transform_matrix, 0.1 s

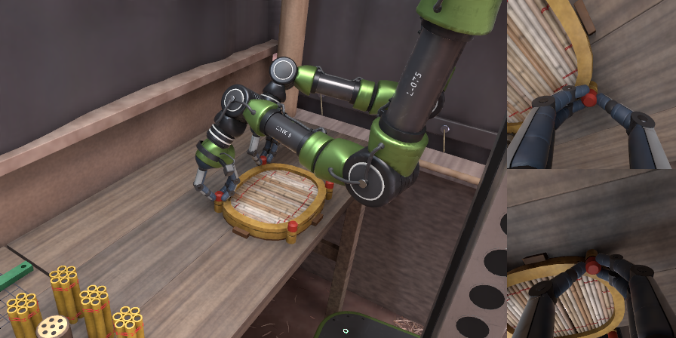R 469 -79 50, -1 -3 -100, -25 -97 3, 11, tips 0 -15 145, 12 15 146, -12 13 146. L 492 130 49, -4 -6 -100, 67 74 -7, 10, tips 0 14 144, 12 -11 145, -12 -15 145. Base. Camera 63 909 675, 34 -78 -53, -90 -43 5
right matrix: 0.968 -0.251 -0.013 0.469 -0.252 -0.967 -0.026 -0.079 -0.006 0.028 -1.000 0.050; gripper: 0.011; thumb: 0.000 -0.015 0.145; index: 0.012 0.015 0.146; middle: -0.012 0.013 0.146
left matrix: -0.745 0.666 -0.042 0.492 0.667 0.742 -0.063 0.130 -0.011 -0.075 -0.997 0.049; gripper: 0.010; thumb: 0.000 0.014 0.144; index: 0.012 -0.011 0.145; middle: -0.012 -0.015 0.145
base: 0.000 0.000 0.000

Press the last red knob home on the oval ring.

right matrix: 0.968 -0.251 -0.016 0.469 -0.251 -0.968 -0.027 -0.080 -0.009 0.030 -1.000 0.044; gripper: 0.000; thumb: 0.000 -0.006 0.142; index: 0.012 0.007 0.143; middle: -0.012 0.006 0.143
left matrix: -0.745 0.666 -0.043 0.493 0.667 0.742 -0.062 0.130 -0.009 -0.075 -0.997 0.042; gripper: 0.000; thumb: 0.000 0.004 0.140; index: 0.012 -0.006 0.143; middle: -0.012 -0.001 0.140
